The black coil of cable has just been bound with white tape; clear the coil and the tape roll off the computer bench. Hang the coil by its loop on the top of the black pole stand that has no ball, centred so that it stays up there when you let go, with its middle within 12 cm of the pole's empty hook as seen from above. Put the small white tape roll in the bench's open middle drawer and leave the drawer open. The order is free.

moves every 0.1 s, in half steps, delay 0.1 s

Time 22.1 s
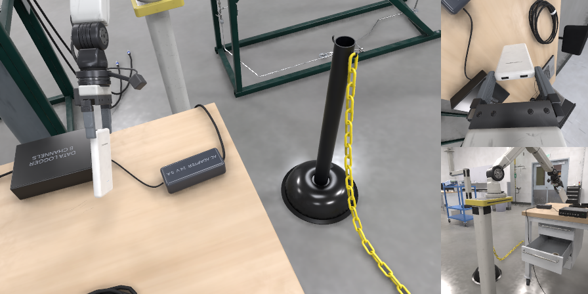C549 R424635381497575433496433426067

R506510388476498501500
R508512394473498501500
R507516405473498501500
R507516418476500501500
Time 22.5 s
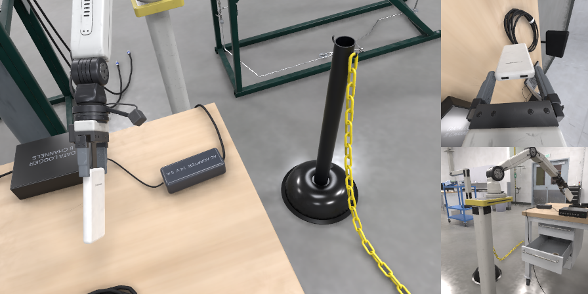C549 R425638357498563422498422437067

R507522431480500500500
R504530443482500499500
R498536458484500500500
R498532471487500500500
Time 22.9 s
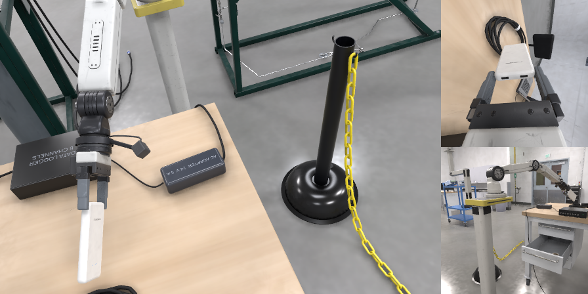C549 R427643342498551414499414449067

R496522482491500502500
R497510492496500501500
hold
hold
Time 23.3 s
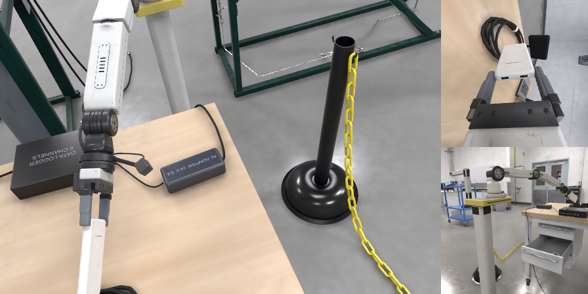C549 R426648337498546411499411454067

hold
R499520498493500501500
R498540497490500500500
R498546497490500500500
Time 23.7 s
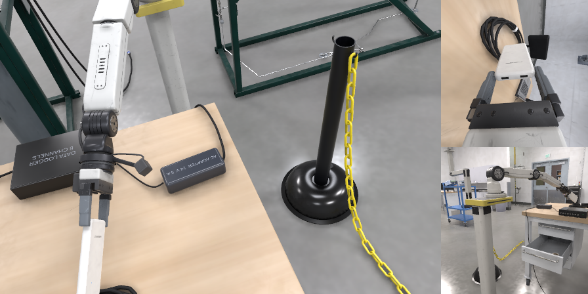C549 R426649337498544410499410456067

R500530497
R502516499
R500508503507500499500
R499502506514500499500
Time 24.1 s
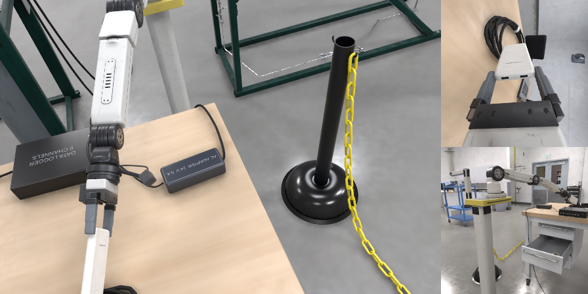C549 R426656336498538408499408462067

R499500508517500499500
R500498510520500500500
R501498514523500500500
R502498516524500499500
